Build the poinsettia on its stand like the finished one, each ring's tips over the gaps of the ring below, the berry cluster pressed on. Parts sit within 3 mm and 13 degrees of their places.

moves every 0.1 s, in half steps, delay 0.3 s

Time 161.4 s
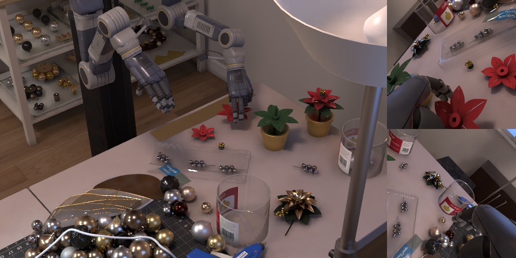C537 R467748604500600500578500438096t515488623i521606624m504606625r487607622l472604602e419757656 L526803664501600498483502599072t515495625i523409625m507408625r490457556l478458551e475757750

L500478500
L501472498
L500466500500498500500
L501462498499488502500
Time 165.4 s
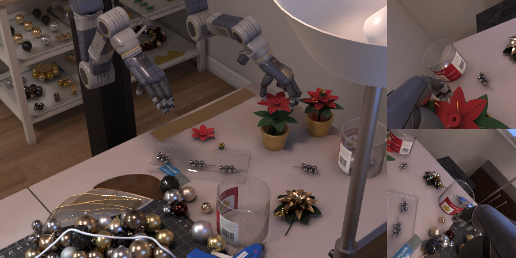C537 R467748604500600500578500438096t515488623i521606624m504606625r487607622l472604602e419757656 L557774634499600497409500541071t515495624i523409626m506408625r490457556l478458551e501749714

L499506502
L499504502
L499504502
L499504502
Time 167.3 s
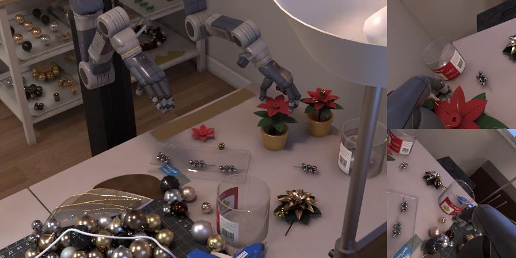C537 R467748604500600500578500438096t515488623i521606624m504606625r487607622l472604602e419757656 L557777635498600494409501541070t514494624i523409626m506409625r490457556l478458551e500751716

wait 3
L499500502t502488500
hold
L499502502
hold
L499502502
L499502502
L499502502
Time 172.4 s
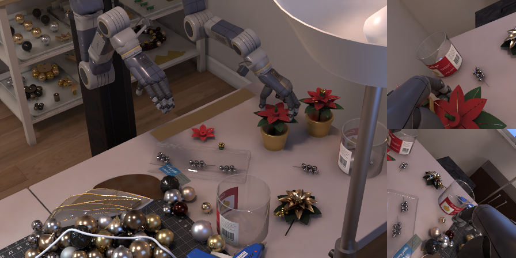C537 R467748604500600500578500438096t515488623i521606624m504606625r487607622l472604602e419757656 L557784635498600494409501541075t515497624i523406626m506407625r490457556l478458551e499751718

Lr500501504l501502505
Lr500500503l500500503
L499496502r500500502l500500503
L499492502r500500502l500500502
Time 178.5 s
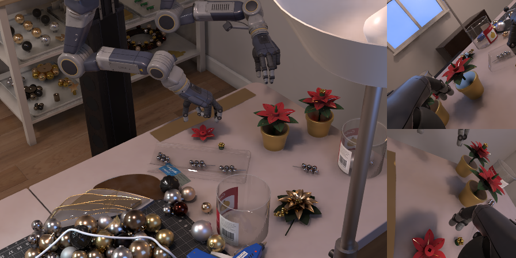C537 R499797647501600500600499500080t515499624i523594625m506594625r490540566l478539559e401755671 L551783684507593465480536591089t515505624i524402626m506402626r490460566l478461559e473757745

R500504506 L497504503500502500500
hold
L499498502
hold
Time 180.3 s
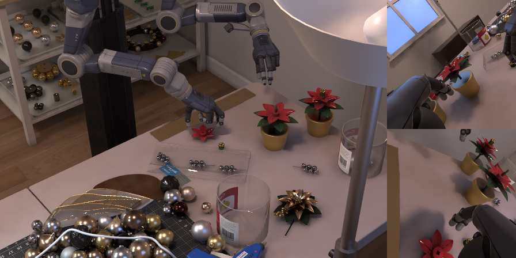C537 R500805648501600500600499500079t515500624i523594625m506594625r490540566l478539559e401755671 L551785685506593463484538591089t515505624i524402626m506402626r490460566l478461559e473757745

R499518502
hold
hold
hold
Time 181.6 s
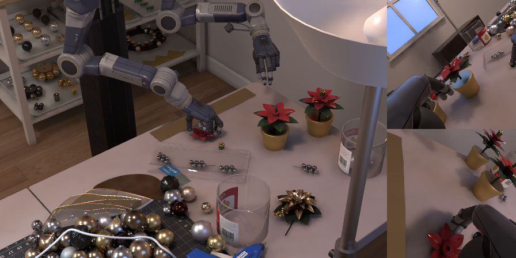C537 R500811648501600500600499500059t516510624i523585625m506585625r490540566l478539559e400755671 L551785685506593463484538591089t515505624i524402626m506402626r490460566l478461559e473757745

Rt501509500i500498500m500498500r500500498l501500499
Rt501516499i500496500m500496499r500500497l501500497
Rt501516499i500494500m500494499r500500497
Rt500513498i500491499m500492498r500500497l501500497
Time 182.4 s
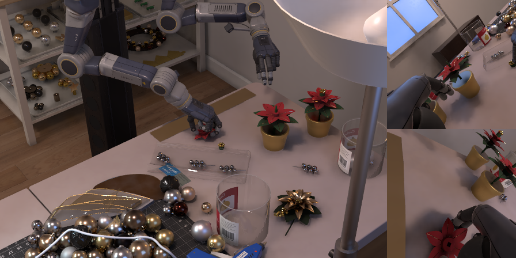C537 R500811648501600500600499500031t516528623i523574625m506574624r490540562l479539556e400755671 L551785685506593463484538591089t515505624i524402626m506402626r490460566l478461559e473757745

Ri500504500r500500502l500500502
Rm500502500
Rr500500502l500500502
Rl500500501
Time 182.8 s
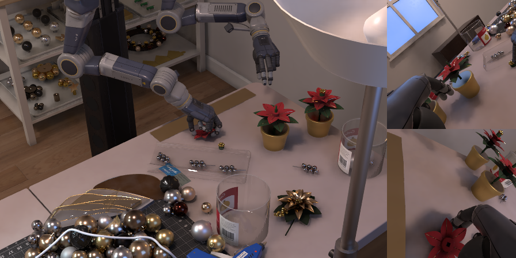C537 R500811648501600500600499500050t515515625i523579626m506580626r490540564l479539558e400755671 L551785685506593463484538591089t515505624i524402626m506402626r490460566l478461559e473757745

Rt500496500i500505500m500504500
hold
hold
hold
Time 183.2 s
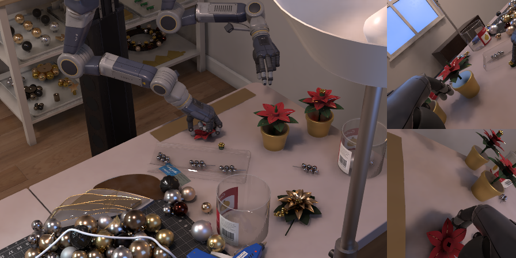C537 R500811648501600500600499500054t515512625i523581625m506581625r490540566l479539560e400755671 L551785685506593463484538591089t515505624i524402626m506402626r490460566l478461559e473757745

Rt500495500i500504500m500505500
hold
hold
hold
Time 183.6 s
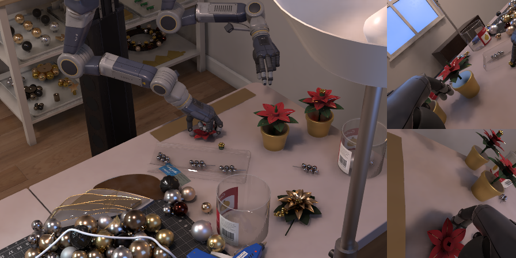C537 R500811648501600500600499500062t515509625i523585625m506585626r490540566l479539560e400755671 L551785685506593463484538591089t515505624i524402626m506402626r490460566l478461559e473757745

R500498500t501496500i500504500m500503500
R500496500
hold
R499496502
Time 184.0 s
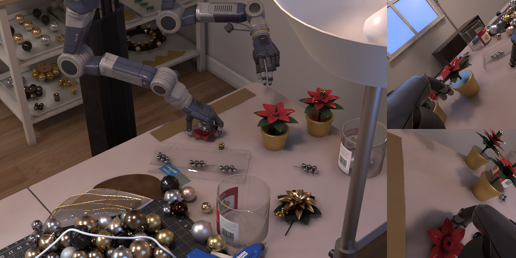C537 R500811648501600500600499500070t515504625i523589625m506589625r490540566l479539560e401755671 L551785685506593463484538591089t515505624i524402626m506402626r490460566l478461559e473757745

hold
hold
R497498500
hold
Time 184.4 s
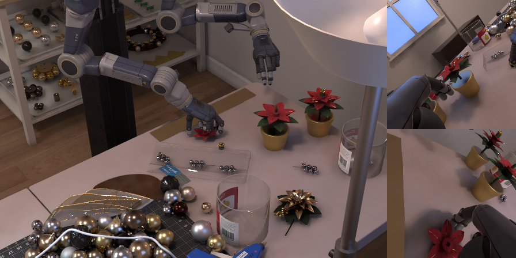C537 R500810648501600500600499500075t515502625i523592625m506591625r490540566l479539560e401755670 L551785685506593463484538591089t515505624i524402626m506402626r490460566l478461559e473757745

hold
R502500501
R504500501498500499500
R506498502500500497500
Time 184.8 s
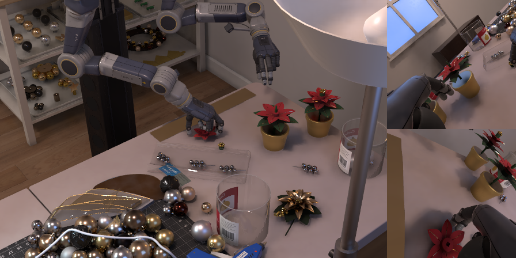C537 R500810648501600500600499500075t515502625i523592625m506591625r490540566l479539560e401755671 L551785685506593463484538591089t515505624i524402626m506402626r490460566l478461559e473757745

R506498502500500497500
R506500502500500497500
hold
R502500501
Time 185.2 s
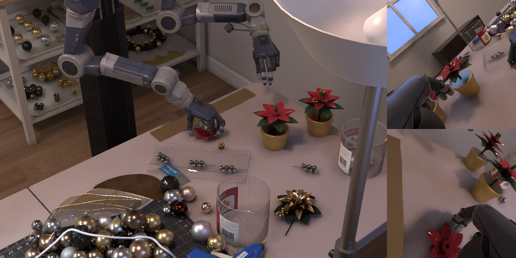C537 R502810648502600500600498500075t515502625i523592625m506591625r490540566l479539560e401755670 L551785685506593463484538591089t515505624i524402626m506402626r490460566l478461559e473757745

hold
hold
R497498500
Rt500502500i500496500m500496500
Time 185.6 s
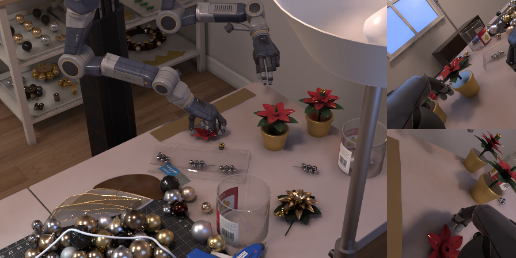C537 R502810648503600500600497500075t515502625i523592625m506591625r490540566l479539560e401755670 L551785685506593463484538591089t515505624i524402626m506402626r490460566l478461559e473757745

Ri500495500m500495500
Rt500503500i500495500m500495500
Ri500495500m500495500
Rt499502500i500495500m500495500
Rt499503500i500495500m500495500
Ri500495500m500495500
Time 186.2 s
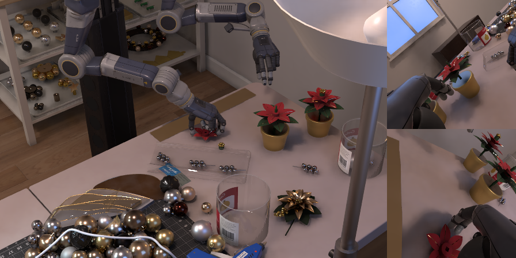C537 R502810648503600500600497500067t516504625i523587625m506586625r490540566l479539560e401755670 L551785685506593463484538591089t515505624i524402626m506402626r490460566l478461559e473757745

Ri500495500m500495500
Rt500498500i500495500m500495500
Rt501502500i500499500m500499500
Rt501509500i500499500m500499499r500501498l500501498
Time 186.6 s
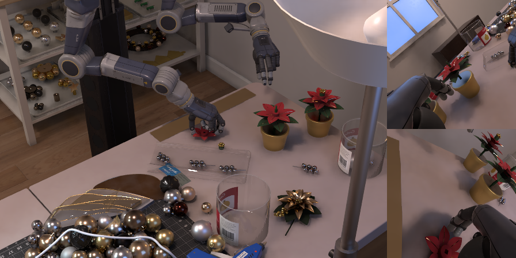C537 R502810648503600500600497500059t515506625i523580625m506580626r490540566l479539560e401755670 L551785685506593463484538591089t515505624i524402626m506402626r490460566l478461559e473757745

Rt501511500m500499499r500500497l501500497
Ri500497500m500496499l501501497
Ri500495499m500495499r500500497l501501497
Rm500494499r500500497
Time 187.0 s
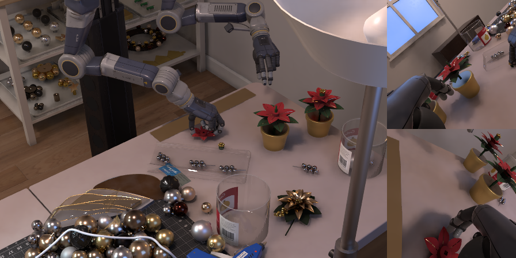C537 R502810648503600500600497500058t515507625i523580626m506579625r490540565l478539558e401755670 L551785685506593463484538591089t515505624i524402626m506402626r490460566l478461559e473757745

Rt499508499l500500498
Rr500500497l500500498
hold
R499496502t501509500m499496499r499501497l500501498
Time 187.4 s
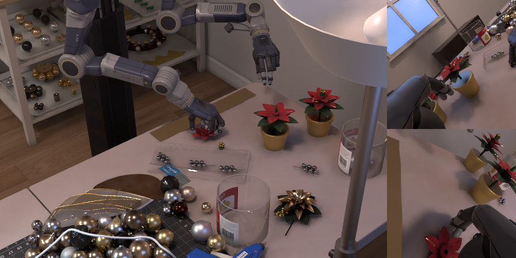C537 R502810648503600500600497500057t515507625i523579625m507579625r491540561l479540555e401755670 L551785685506593463484538591089t515505624i524402626m506402626r490460566l478461559e473757745

R499490502
R499486502
R499482502r500501499l500501498
R497476500
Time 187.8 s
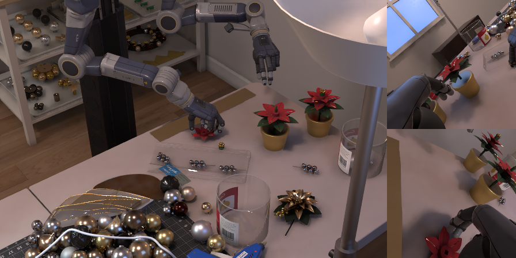C537 R502810648503600500600497499057t515507624i523579625m506578625r490540558l479541553e401755670 L551785685506593463484538591089t515505624i524402626m506402626r490460566l478461559e473757745

R497474500
R498472499t500509500r500501499
R499474502
R499484502
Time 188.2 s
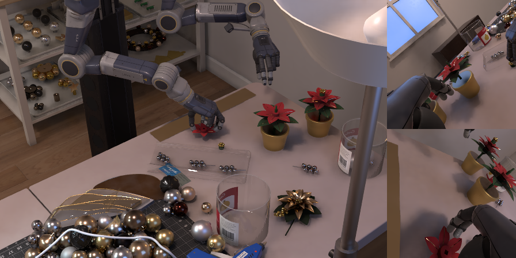C537 R502805649503600500600497499057t515507624i523579625m506578625r490541557l478542551e401755670 L551785685506593463484538591089t515505624i524402626m506402626r490460566l478461559e473757745

hold
R498498499
hold
hold
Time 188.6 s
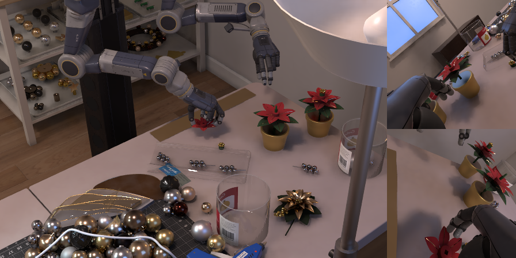C537 R502801649503600500600497500057t515507624i523579625m506578625r490542556l478542550e401755670 L551785685506593463484538591089t515505624i524402626m506402626r490460566l478461559e473757745

hold
R499494502
R499488502
R502482501
R503474500
R506464500500502500500
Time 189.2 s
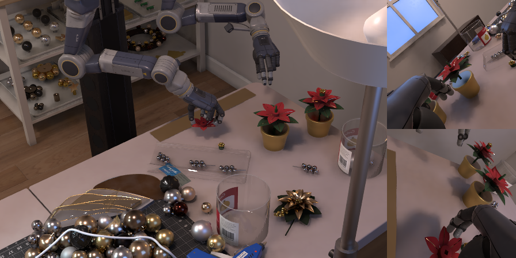C537 R502800648503600500600497499057t515507624i523579625m506578625r490542556l478542550e401755670 L551785685506593463484538591089t515505624i524402626m506402626r490460566l478461559e473757745

R508458497500506500500
R511452496498514499500
R514450496500522500500
R521448494500528500500
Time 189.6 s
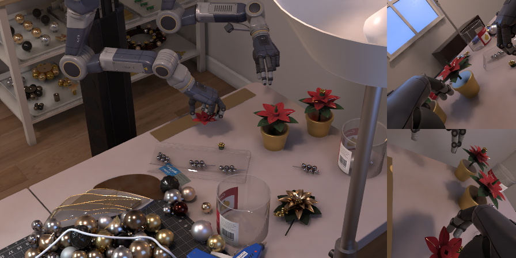C537 R504793648503600500600497497057t515507624i523579625m506578625r490542556l478542550e403756668 L551785685506593463484538591089t515505624i524402626m506402626r490460566l478461559e473757745

R529448491500530500500
R540446490500532500500
R547446488500532500500
R553454488500532500500
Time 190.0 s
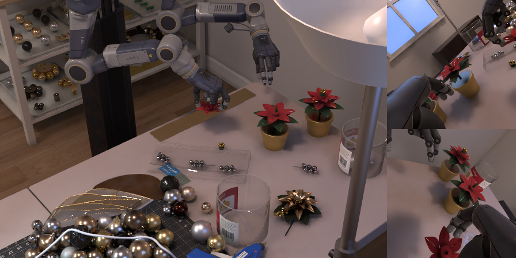C537 R509782647503600499597497478057t515507624i523579625m506578625r490542556l478542550e409757663 L551785685506593463484538591089t515505624i524402626m506402626r490460566l478461559e473757745

R557462486500534500500
R561470485498534499500
R563478483498534499500
R563484483500534500500
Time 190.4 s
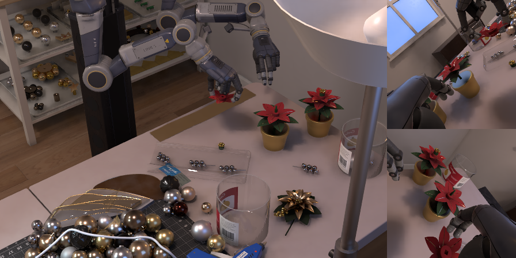C537 R521772644503600498589497454057t515507624i523579625m506578625r490542556l478542550e426756652 L551785685506593463484538591089t515505624i524402626m506402626r490460566l478461559e473757745

R564486482501534498500
R562490480500532497500
R558494482498528499500
R554498484500524500500e562464490
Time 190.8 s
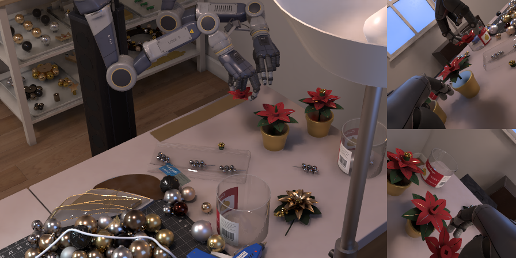C537 R535768639502600497574497432057t515507624i523579625m506578625r490542556l478542550e444751646 L551785685506593463484538591089t515505624i524402626m506402626r490460566l478461559e473757745

R550502485500518500500
R543508487 L497498500
R536510489
R531510492500500497500
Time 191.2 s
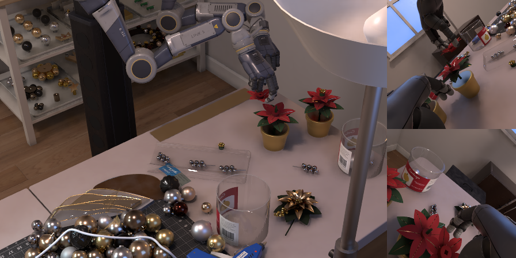C537 R548768636501600497560497420057t515507624i523579625m506578625r490542556l478542550e458743644 L551785685506593463484538591089t515505624i524402626m506402626r490460566l478461559e473757745

R525510493
R515508495
R507504498
R503500500
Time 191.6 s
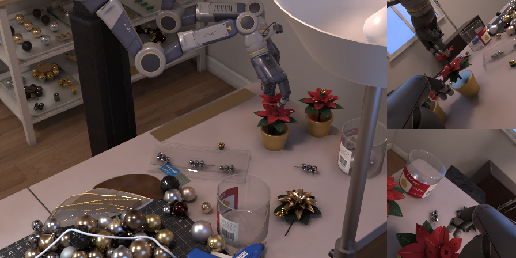C537 R556770634502600497559496419057t515507624i523579625m506578625r490542556l478542550e463739644 L551785685506593463484538591089t515505624i524402626m506402626r490460566l478461559e473757745

hold
hold
R497500500
R497502500
R497504500
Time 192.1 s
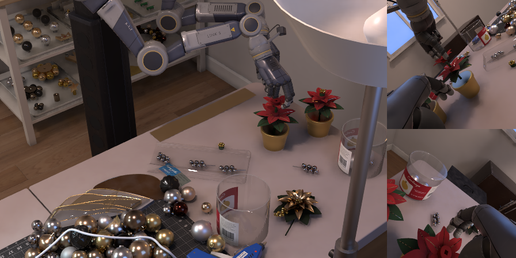C537 R557771633502600497559496419057t515507624i523579625m506578625r490542556l478542550e464739644 L551785685506593463484538591089t515505624i524402626m506402626r490460566l478461559e473757745

R497504500
R499504502
R499504502
R498504499
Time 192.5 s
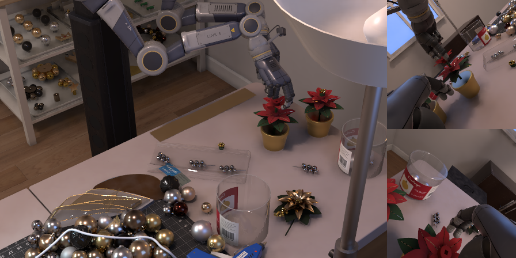C537 R557772633502600497559496419057t515507624i523579625m506578625r490542556l478542550e463739644 L551785685506593463484538591089t515505624i524402626m506402626r490460566l478461559e473757745

R498506499
R497506500
R497506500
R497504500
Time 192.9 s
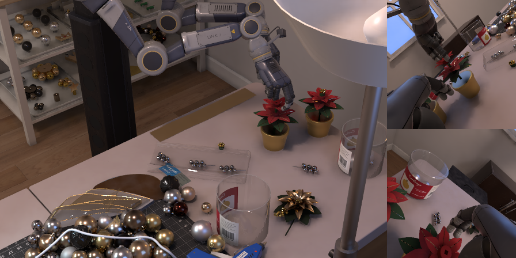C537 R557774633502600497559496419057t515507624i523579625m506578625r490542556l478542550e463739645 L551785685506593463484538591089t515505624i524402626m506402626r490460566l478461559e473757745

R497502500t499509500m501496499r500501500
hold
R497500500
hold
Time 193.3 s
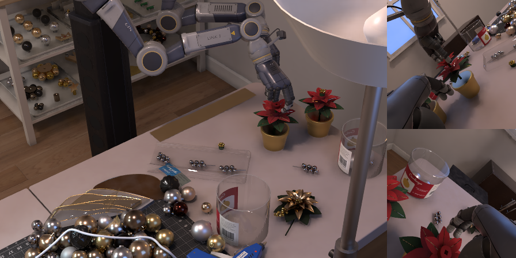C537 R557775633502600497559496419057t515507624i523579625m506578625r490542556l478542550e463739645 L551785685506593463484538591089t515505624i524402626m506402626r490460566l478461559e473757745

hold
R497498500500502500500
R496498499500504500500
R497498500500504500500t501509500m499496499
R497500500
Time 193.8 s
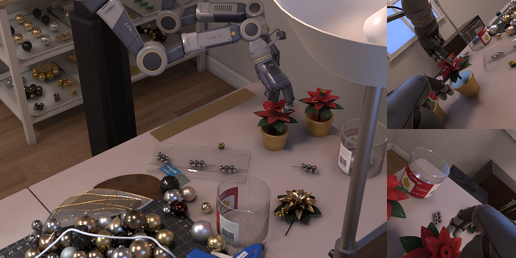C537 R557775633502600497559496419056t514507624i524579625m507578625r490543556l478542550e463739645 L551785685506593463484538591089t515505624i524402626m506402626r490460566l478461559e473757745

hold
R497502500
R497502500
R497502500
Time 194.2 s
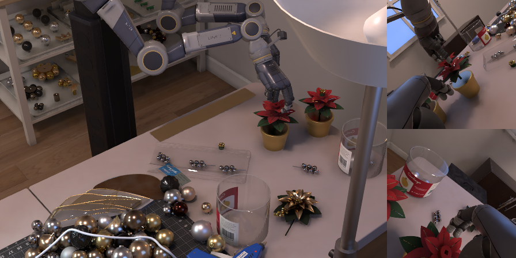C537 R557775633502600497557496418056t514507624i524579625m507578625r490543556l478542550e463739645 L551785685506593463484538591089t515505624i524402626m506402626r490460566l478461559e473757745

R498502499
R497502500t502509500
R497500500
hold
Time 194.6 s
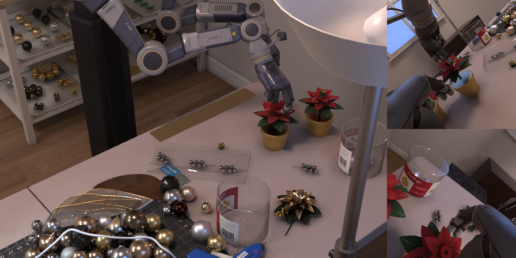C537 R557776633502600496557496418056t514507624i524579625m507578625r490543556l478542550e463739645 L551785685506593463484538591089t515505624i524402626m506402626r490460566l478461559e473757745

hold
R497500500
R497502500
R497504500
R497506500
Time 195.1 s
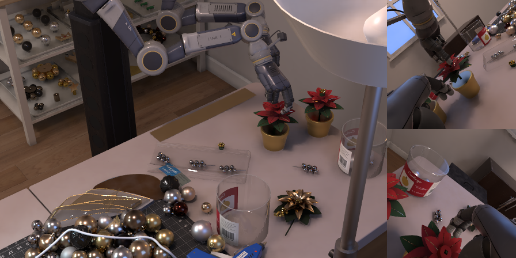C537 R557776633502600496557496418056t515507624i524579625m507578625r490543556l478542550e463739645 L551785685506593463484538591089t515505624i524402626m506402626r490460566l478461559e473757745

R497506500
R497504500
R497502500
R497502500
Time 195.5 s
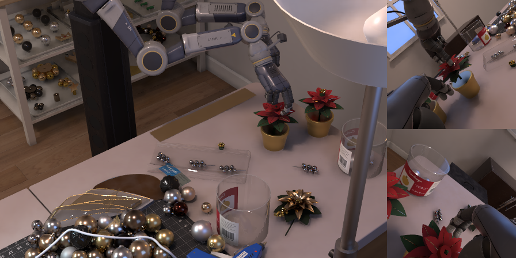C537 R557778633502600497557496418056t515507624i524579625m507578625r490543556l478542550e463740645 L551785685506593463484538591089t515505624i524402626m506402626r490460566l478461559e473757745

hold
hold
Rt500507500i500497500m500497500
Rt500502500i500499500m500499500
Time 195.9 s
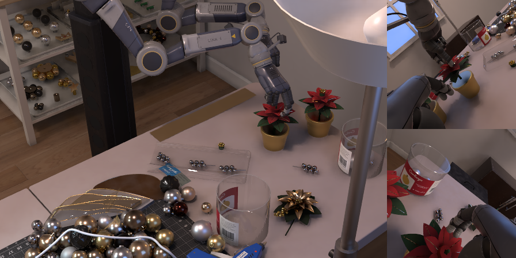C537 R557778633502600496557496418056t515507624i524579625m507578625r490543556l478542550e463740645 L551785685506593463484538591089t515505624i524402626m506402626r490460566l478461559e473757745

Rt500499500i500501500m500501500
Rt500498500i500502500m500502500
Rt500497500i500503500m500503500
Rt500495500i500504500m500504500
Rt500492500i500512500m500512500r500498503l500498504
Rt500496500r500498506l500499503
Rt500499500r500500505l501498505
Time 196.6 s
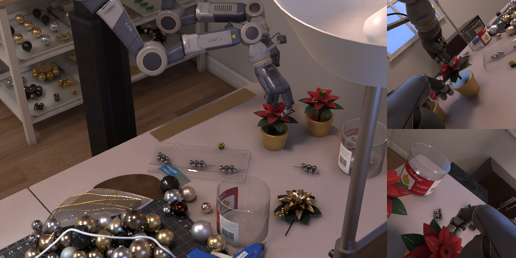C537 R557779633502600497557496418062t515504624i524582625m507581625r490543556l478542550e463740645 L551785685506593463484538591089t515505624i524402626m506402626r490460566l478461559e473757745

Rt500502500i500502500m499503500r500500503l500499502
Rr500500502l500500502
R498496499r500500502l500500502
R498490499r500500502
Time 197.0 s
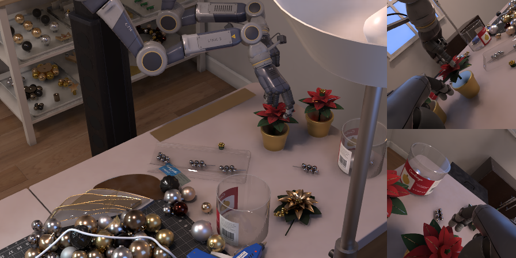C537 R557779633502600497557496418078t515499624i524593625m507592625r490542561l479540555e463740645 L551785685506593463484538591089t515505624i524402626m506402626r490460566l478461559e473757745

R497480500r500500502l500500502
R497474500l500500502
R497470500r500499501
R497468500r500499501l501499501
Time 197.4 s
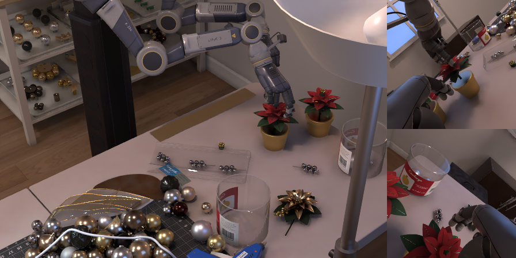C537 R557777633502600496557496418078t515500624i524593625m506593625r490541564l478540557e463739645 L551785685506593463484538591089t515505624i524402626m506402626r490460566l478461559e473757745

R497470500
R497476500
R497486500
hold
